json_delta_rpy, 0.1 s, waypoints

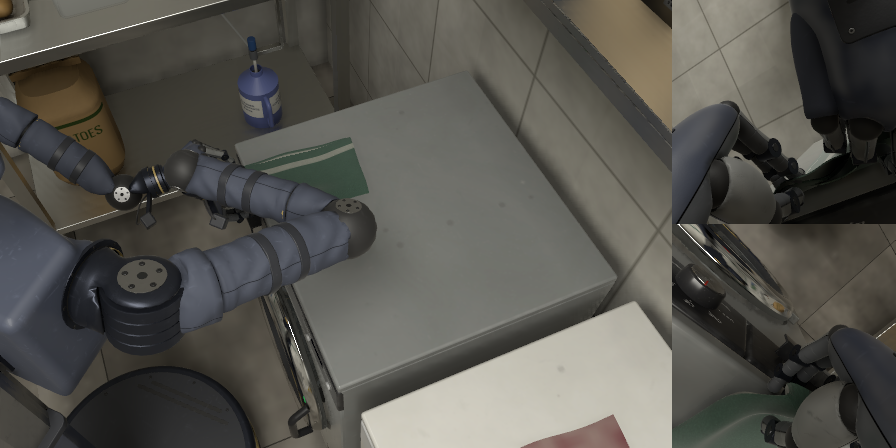R 455 -152 25, 73 -46 -51, -33 41 -85, 19, tips 15 27 124, 24 61 125, 6 61 125, -10 40 66, -22 39 60. L 509 -73 25, 53 -66 -53, -46 30 -83, 0, tips 14 -31 123, 23 -45 124, 5 -45 125, -10 -43 56, -22 -42 51. Camera -197 -629 1136, 50 23 -84, 39 -92 -2

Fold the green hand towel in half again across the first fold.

{"right": {"position": {"x": -1.0, "y": 0.5, "z": -1.0}, "grip": 0.14, "thumb": {"thumb_x": 0.0, "thumb_y": 3.4, "thumb_z": 0.0}, "index": {"index_x": 0.0, "index_y": -3.5, "index_z": 0.0}, "middle": {"middle_x": 0.0, "middle_y": -4.1, "middle_z": -0.1}, "ring": {"ring_x": -0.1, "ring_y": 0.2, "ring_z": -0.8}, "little": {"little_x": 0.8, "little_y": 0.2, "little_z": -1.2}}, "left": {"position": {"x": -0.1, "y": -0.8, "z": 0.1}, "thumb": {"thumb_x": 1.9, "thumb_y": -8.5, "thumb_z": -2.1}, "index": {"index_x": -2.1, "index_y": 4.2, "index_z": -1.5}, "middle": {"middle_x": -0.5, "middle_y": 5.7, "middle_z": -3.4}, "ring": {"ring_x": -0.2, "ring_y": 0.4, "ring_z": 0.2}, "little": {"little_x": 0.7, "little_y": 1.0, "little_z": 1.0}}}
